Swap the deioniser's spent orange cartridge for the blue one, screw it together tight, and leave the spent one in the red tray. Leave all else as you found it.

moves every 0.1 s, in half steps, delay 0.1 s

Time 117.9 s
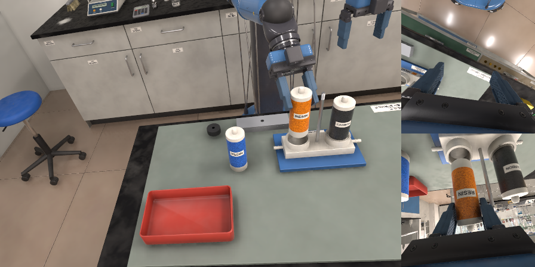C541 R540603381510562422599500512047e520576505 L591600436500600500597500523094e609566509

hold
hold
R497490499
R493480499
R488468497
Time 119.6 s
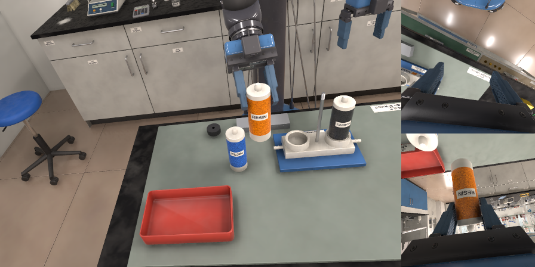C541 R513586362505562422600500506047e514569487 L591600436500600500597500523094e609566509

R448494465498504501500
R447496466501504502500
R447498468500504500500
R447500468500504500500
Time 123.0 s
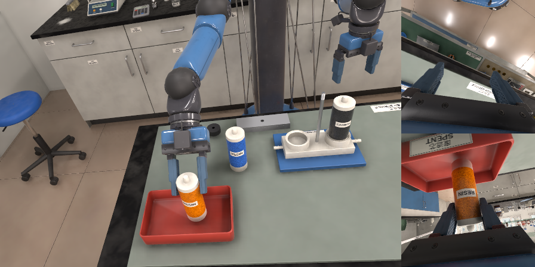C541 R474618339497562421600500496047e497572462 L591628435500600500597500523094e609593509

L501498502
hold
hold
hold
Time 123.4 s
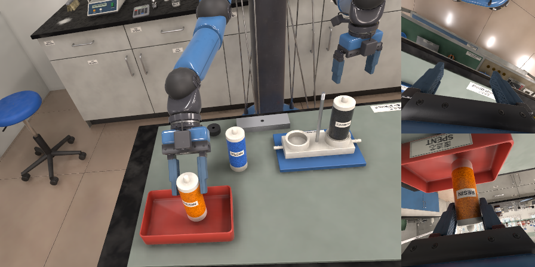C541 R474617339497562421600500496047e497574462 L591627436500600500597500523094e609594509

R498506501
R498510501
R501510502
R501510502
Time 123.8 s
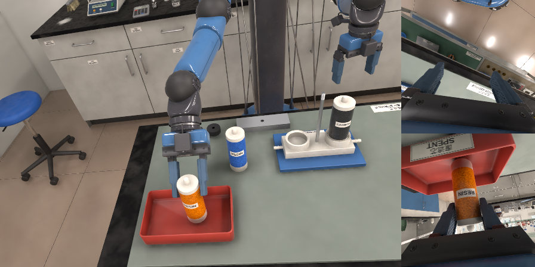C541 R474619339497562421600500496047e497574462 L591628436500600500597500523094e609594509

R501510502
R500506500
R500502500
hold
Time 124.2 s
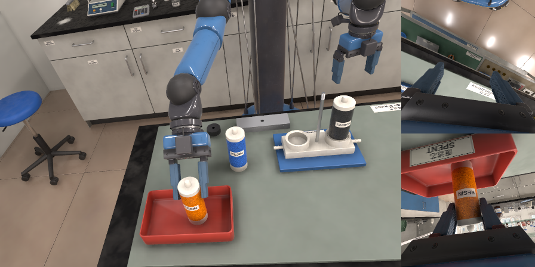C541 R474621339497562421600500496047e497573462 L591628436500600500597500523094e609594509

hold
R501504502502500499521
hold
hold
hold
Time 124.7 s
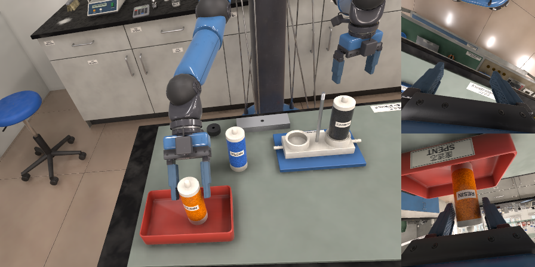C541 R474622339497562422600500496064e497573462 L591628436500600500597500523094e609594509

hold
hold
R500498500
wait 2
R499496507
R498494516
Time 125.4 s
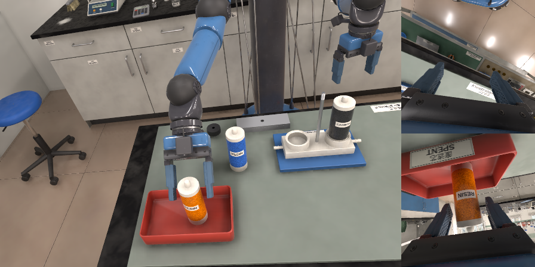C541 R474622339497562422600500496068e497573461 L591628436500600500597500523094e609594509

R498492527
R500488535
R501484543
R503480549
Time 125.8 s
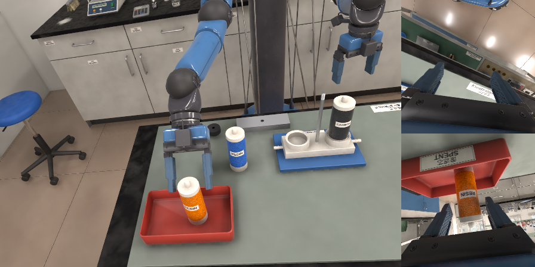C541 R474620345497562422600500496068e498580467 L591628436500600500597500523094e609594509

R506478550
R508476549
R511470545
R513466542
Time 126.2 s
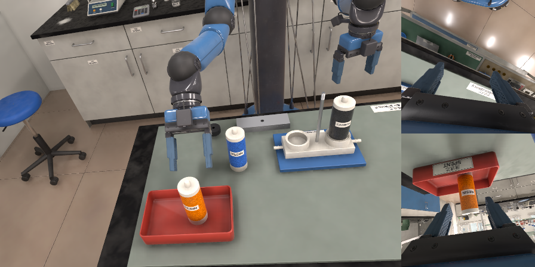C541 R475615356497562422600500496068e500589478 L591628436500600500597500523094e609594509

R516466539
R521468539
R527470538
R531476537
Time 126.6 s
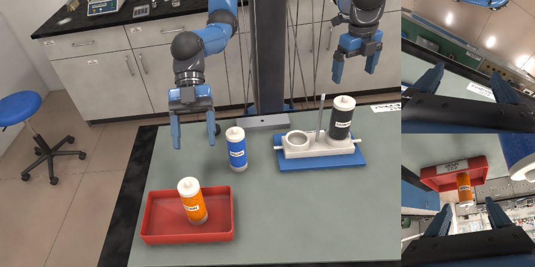C541 R479608365497562422600500496068e502594485 L591628436500600500597500523094e609594509

R536486535
R543496534
R547500530
R548502525
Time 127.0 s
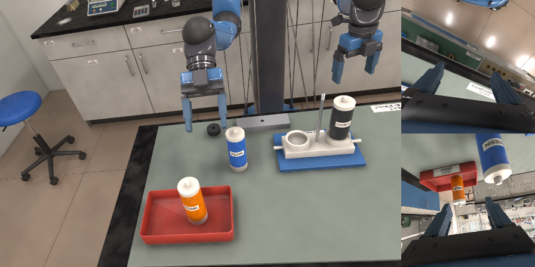C541 R487604373497562422600500496068e506598491 L591628436500600500597500523094e609594509

R549504523
R546508522
R539522514
R528538505
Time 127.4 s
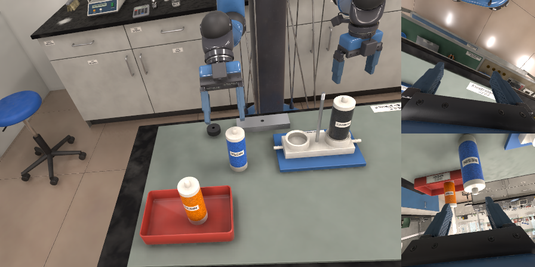C541 R497605378497562422600500496068e510601497 L591628436500600500597500523094e609594509

R517546495
R506550489
R501544487
R501536487
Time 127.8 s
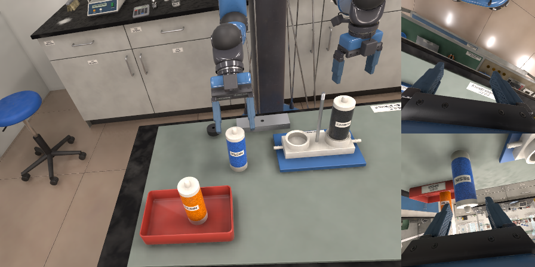C541 R501615378497562422600500496068e512602500 L591628436500600500597500523094e609594509

R500526489
R499516492
R498508496
hold
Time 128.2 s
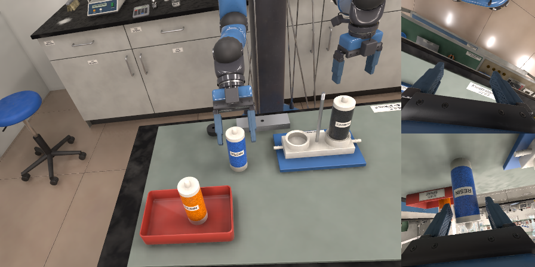C541 R501621375497562422600500496068e512602499 L591628436500600500597500523094e609594509

hold
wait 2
R498500501
hold
R498500501
